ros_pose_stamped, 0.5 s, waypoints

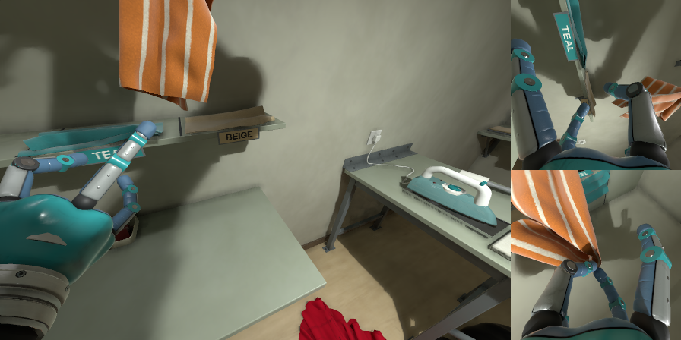R 478 -25 1479, 66 50 -56, 44 34 83, 0, tips 0 -7 121, 76 0 122, 0 4 119, -76 0 122. L 391 100 1173, 99 -9 10, -2 62 78, 35, tips 0 24 123, 96 0 109, 0 -24 123, -95 0 110. Base. Head -18 32. Camera 161 -28 1290, 81 -26 -53, -31 -95 0
right_pose: {position: {x: 0.4779, y: -0.0252, z: 1.4785}, orientation: {x: 0.389, y: 0.792, z: 0.421, w: 0.210}}
right_gripper: {position: 0.0000}
right_thumb: {thumb_x: 0.0000, thumb_y: -0.0071, thumb_z: 0.1209}
right_index: {index_x: 0.0756, index_y: 0.0000, index_z: 0.1215}
right_middle: {middle_x: 0.0000, middle_y: 0.0044, middle_z: 0.1187}
right_ring: {ring_x: -0.0756, ring_y: 0.0000, ring_z: 0.1217}
left_pose: {position: {x: 0.3913, y: 0.1004, z: 1.1732}, orientation: {x: 0.320, y: 0.591, z: 0.295, w: 0.679}}
left_gripper: {position: 0.0348}
left_thumb: {thumb_x: 0.0000, thumb_y: 0.0244, thumb_z: 0.1227}
left_index: {index_x: 0.0960, index_y: 0.0000, index_z: 0.1085}
left_middle: {middle_x: 0.0000, middle_y: -0.0238, middle_z: 0.1232}
left_ring: {ring_x: -0.0946, ring_y: 0.0000, ring_z: 0.1101}
base: {forward: 0.0000, left: 0.0000, turn_left: 0.000}
head: {pan: -0.315, tilt: 0.559}

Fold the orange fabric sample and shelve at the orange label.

right_pose: {position: {x: 0.4746, y: -0.0036, z: 1.4784}, orientation: {x: 0.403, y: 0.785, z: 0.417, w: 0.216}}
right_thumb: {thumb_x: 0.0000, thumb_y: 0.0158, thumb_z: 0.1022}
right_index: {index_x: 0.0764, index_y: 0.0000, index_z: 0.1210}
right_middle: {middle_x: 0.0000, middle_y: -0.0236, middle_z: 0.0933}
right_ring: {ring_x: -0.0755, ring_y: 0.0000, ring_z: 0.1221}
left_pose: {position: {x: 0.3933, y: 0.0919, z: 1.1837}, orientation: {x: 0.305, y: 0.515, z: 0.456, w: 0.658}}
left_gripper: {position: 0.0275}
left_thumb: {thumb_x: 0.0000, thumb_y: 0.0229, thumb_z: 0.1221}
left_index: {index_x: 0.0968, index_y: 0.0000, index_z: 0.1089}
left_middle: {middle_x: 0.0000, middle_y: -0.0202, middle_z: 0.1222}
left_ring: {ring_x: -0.0960, ring_y: 0.0000, ring_z: 0.1084}
base: {forward: -0.0008, left: 0.0000, turn_left: 0.000}
head: {pan: -0.314, tilt: 0.557}
